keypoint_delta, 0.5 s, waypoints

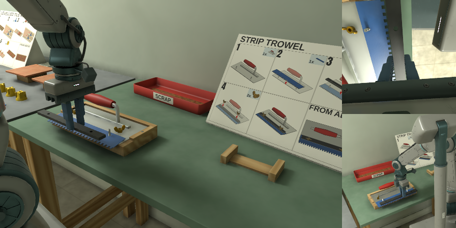R -240 320 669, 0 100 0, -59 0 -81, 21. Base. Camera 396, 1 40 92, 100 -1 0

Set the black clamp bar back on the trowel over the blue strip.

R523497529493500492505500508 B500500500
